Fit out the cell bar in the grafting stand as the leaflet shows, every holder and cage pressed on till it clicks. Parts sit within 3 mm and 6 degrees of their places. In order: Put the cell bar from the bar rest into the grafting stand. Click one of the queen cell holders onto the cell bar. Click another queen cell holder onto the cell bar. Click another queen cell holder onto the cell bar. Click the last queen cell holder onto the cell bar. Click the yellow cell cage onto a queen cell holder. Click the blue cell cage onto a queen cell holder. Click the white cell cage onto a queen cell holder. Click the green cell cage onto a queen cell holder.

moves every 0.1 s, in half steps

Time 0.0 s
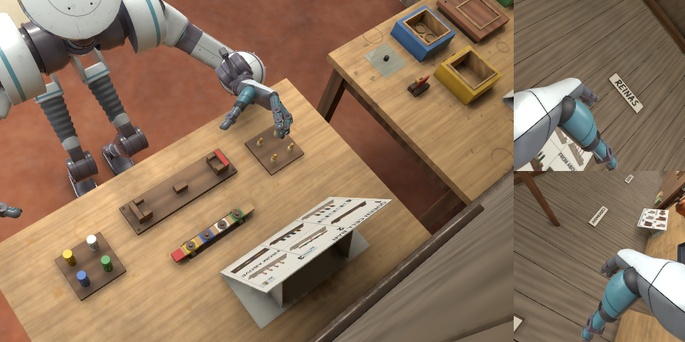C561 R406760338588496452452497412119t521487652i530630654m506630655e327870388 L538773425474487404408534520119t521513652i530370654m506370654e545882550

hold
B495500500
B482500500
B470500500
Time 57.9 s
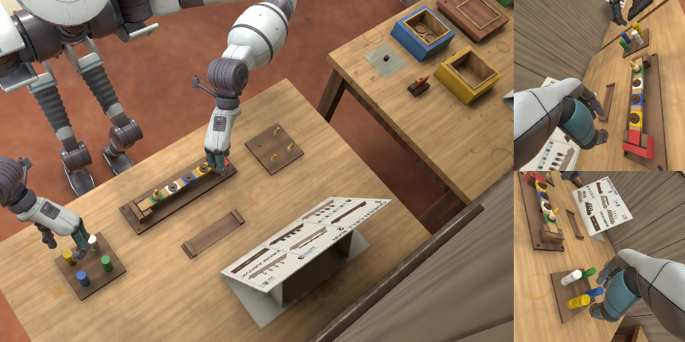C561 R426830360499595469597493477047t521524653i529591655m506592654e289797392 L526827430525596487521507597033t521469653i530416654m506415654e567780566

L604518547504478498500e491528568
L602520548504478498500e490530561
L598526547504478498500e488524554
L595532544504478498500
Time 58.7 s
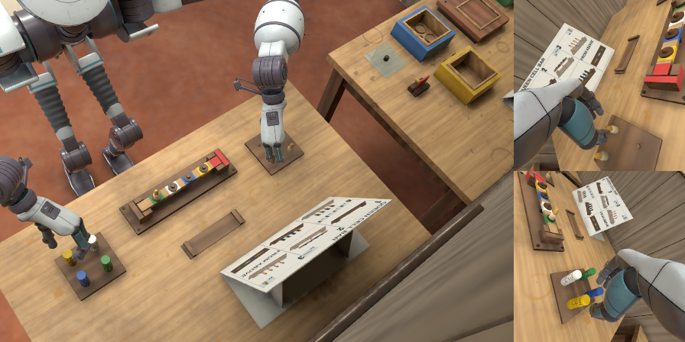C561 R426830360499595469597493477047t521524653i529591655m506592654e289797392 L563840447527596499494503600033t521469653i530416654m506415654e563791587

L504514501501498499500
hold
L500502500
hold
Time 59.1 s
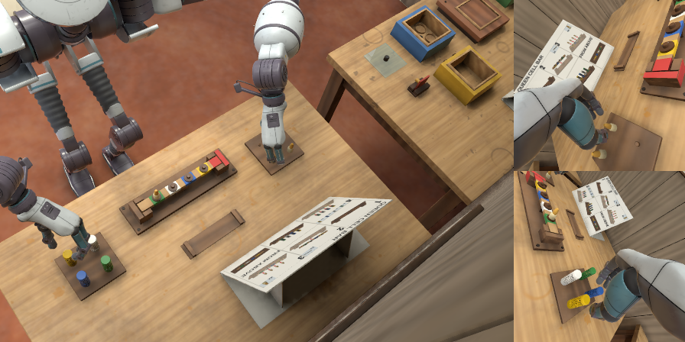C561 R426830360499595469597493477047t521524653i529591655m506592654e289797392 L564842447527596500493502600033t521469653i530416654m506415654e563792587

hold
hold
L500508500
L500518500
L501530501
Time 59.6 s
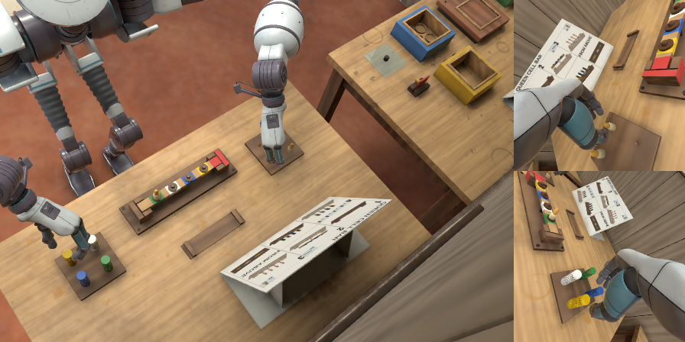C561 R426830360499595469597493477047t521524653i529591655m506592654e289797392 L564844447527596500493502600033t521469653i530416654m506415654e563792587

L503538500
L501538501
L500532500
L500524500e496498502
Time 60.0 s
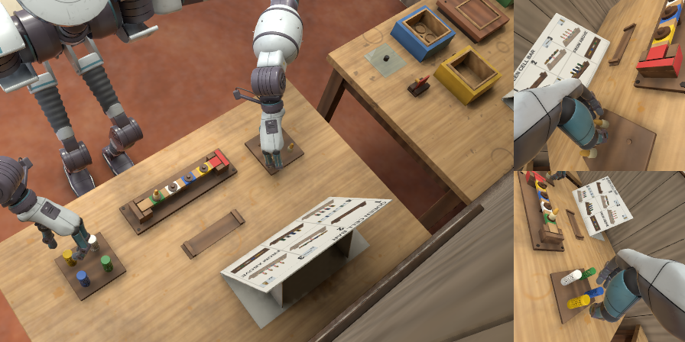C561 R426830360499595469597493477047t521524653i529591655m506592654e289797392 L564851447527596500493502600033t521469653i530416654m506415654e563794587

L500516500
L500508500
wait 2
Lt500499500m500502500
Lt500496500i500504500m500505500
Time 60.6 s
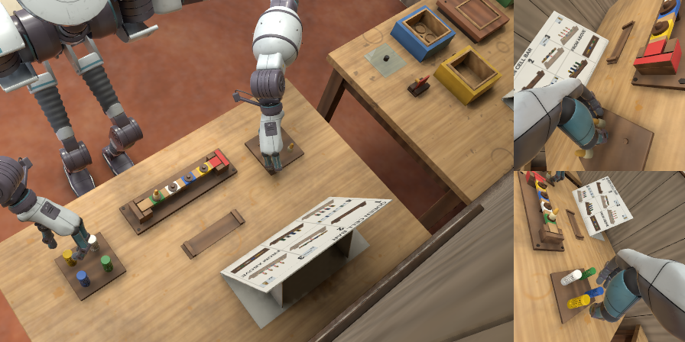C561 R426830360499595469597493477047t521524653i529591655m506592654e289797392 L564854447527596499493503600033t521469653i530416654m506416654e563794587

hold
Lm500505500
Lt500497500i500504500m500505500
Li500504500m500505500
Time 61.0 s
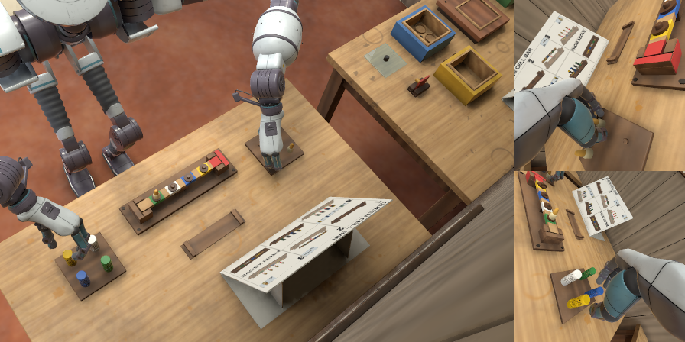C561 R426830360499595469597493477047t521524653i529591655m506592654e289797392 L564854447527596499493503600024t522465653i530420654m506422654e563794587

Lt500497501i500504500m500505500
Lt500497501i500505500m500505500
Lt500497500i500505500m500505500
Lt500495500i500505500m500505500
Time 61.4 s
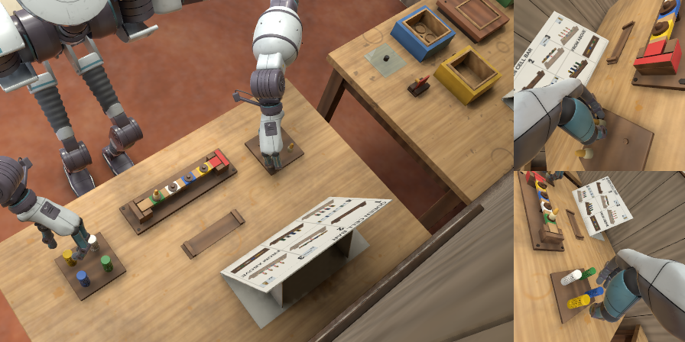C561 R426830360499595469597493477047t521524653i529591655m506592654e289797392 L564854447527596499493503600015t522461654i530424655m506428655e563794587

Lt500494500i500505500m500505500
Lt499498500i500506500m500500499
Li500502499m500501499
Lt500493498i500504498m500503498
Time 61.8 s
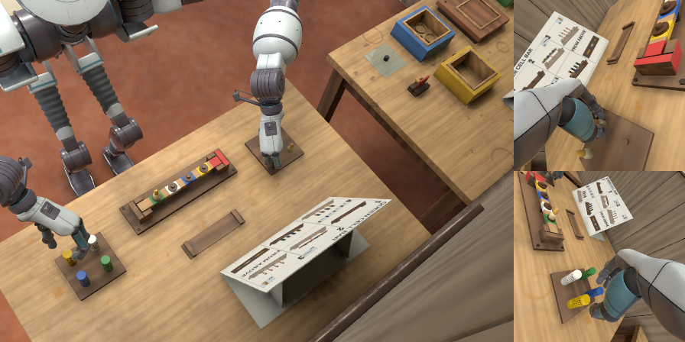C561 R426830360499595469597493477047t521524653i529591655m506592654e289797392 L564853447527596499493503600011t521460654i530428655m506429654e563794587

Lt501487496i500506497m500505498
Lt502484495i499509497m500506498
hold
hold
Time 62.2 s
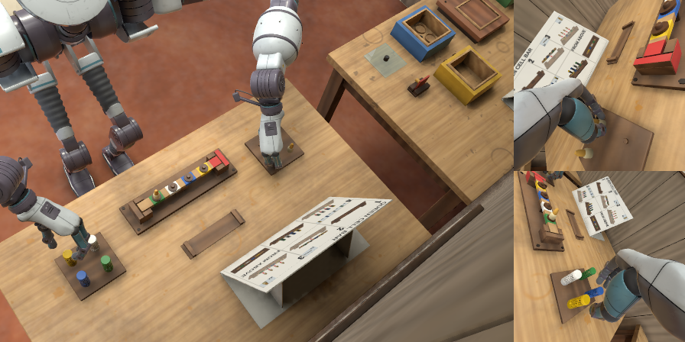C561 R426830360499595469597493477047t521524653i529591655m506592654e289797392 L564854448527596499493503600008t522457653i530428654m505430654e563794587

L500490500i500509497m501506498
L496478499
L481464491t501491498i500507498m501505498
L461454480499498499500
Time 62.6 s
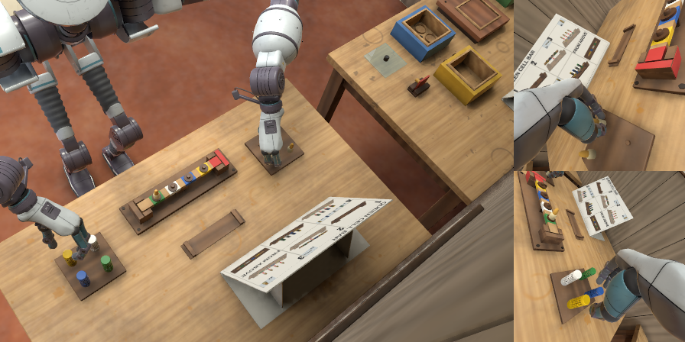C561 R426830360499595469597493477047t521524653i529591655m506592654e289797392 L562849447527596499493503600008t522457653i530428655m506430655e563793586

L437452471499496499500
L419456464500496500500m500504498e513466439
L409460457501496499500t500489497m500505498e515458424
L406466457501496499500t501487496i499508497e514456417
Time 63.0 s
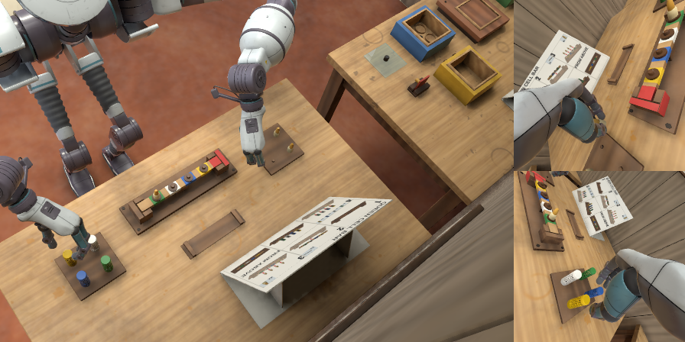C561 R426830360499595469597493477047t521524653i529591655m506592654e289797392 L546840439528596500490503599008t522458653i530428655m506431655e566786575

L403472457500496500500t501486496i499509497e511460412
L403474457500496500500e507458406
L403480457500496500500e501458398
L402480456499496499500e496456393
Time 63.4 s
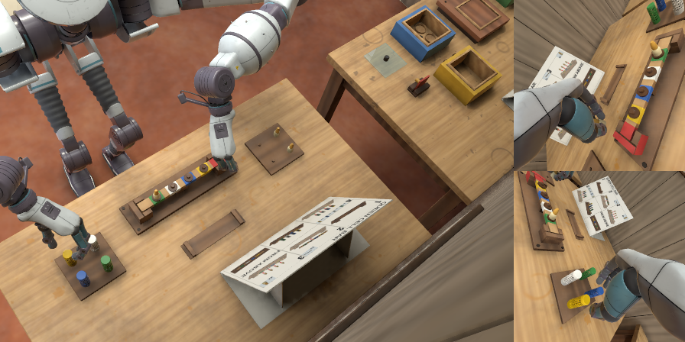C561 R426830360499595469597493477047t521524653i529591655m506592654e289797392 L525834430528596501487503599008t522457653i530428655m506431655e567777554

L402486456499496499500e488456386
L400488455500496500500e484460382
L400494455500496500500e477464378
L403500457500496500500e468462381
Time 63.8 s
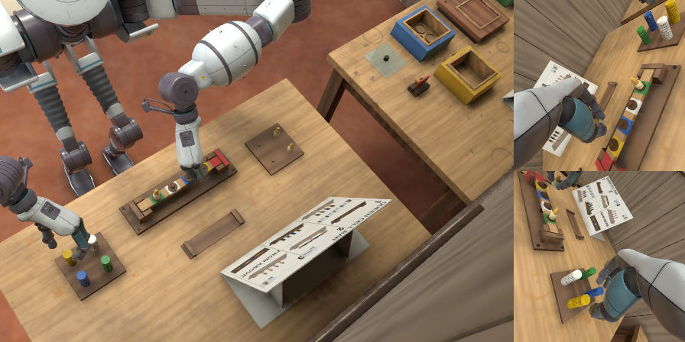C561 R426830360499595469597493477047t521524653i529591655m506592654e289797392 L503831421529596501483504599008t522457653i530428655m505431655e564768529

L413514461500496500500
L428524469499496499500
L457526482
L484520494
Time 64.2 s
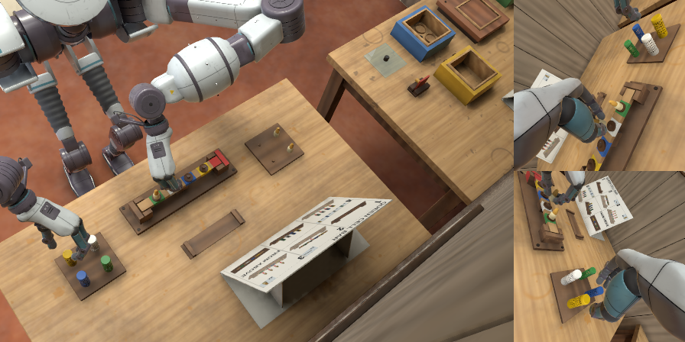C561 R426830360499595469597493477047t521524653i529591655m506592654e289797392 L488836414529596502480504598008t522457653i530428655m505431655e558765509

L497514500
L500508500t500491497i500506498
hold
L499502499
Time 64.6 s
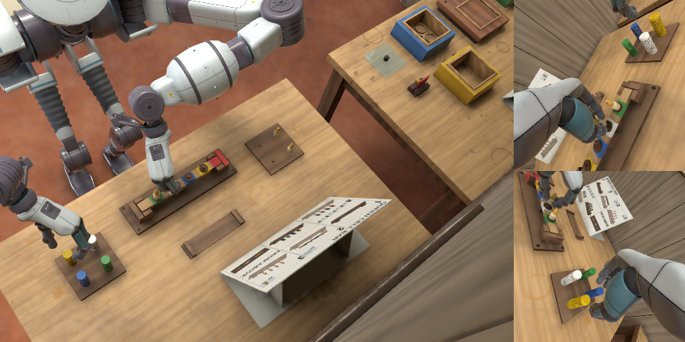C561 R426830360499595469597493477047t521524653i529591655m506592654e289797392 L487838414529596501481504598008t522457653i530428655m506431655e558767508

hold
hold
hold
L501500501
L503502503500500503500
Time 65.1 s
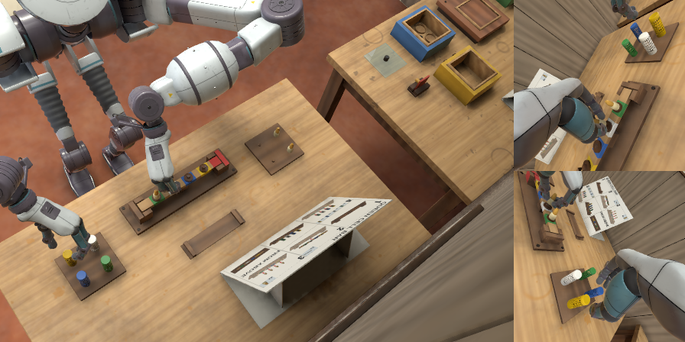C561 R426830360499595469597493477047t521524653i529591655m506592654e289797392 L487838414529596501481505598008t522458653i530428655m506431655e558767508

L503506503
L501508501
L500510500e499498499
L500510500
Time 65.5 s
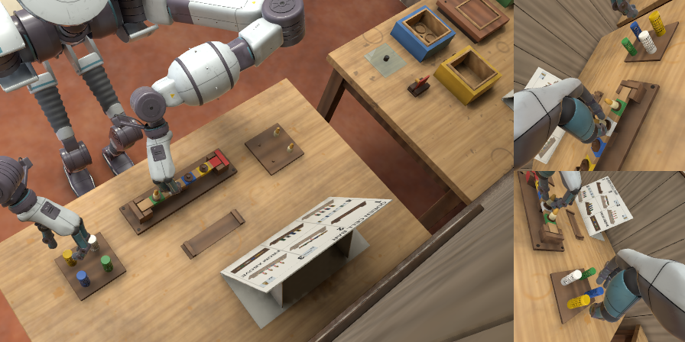C561 R426830360499595469597493477047t521524653i529591655m506592654e289797392 L488839414528596501481504598008t522458653i530428655m506431655e559767508

L500510500
L500512500
L500514500t500489497i500507498
L500514500t500488496i500508497
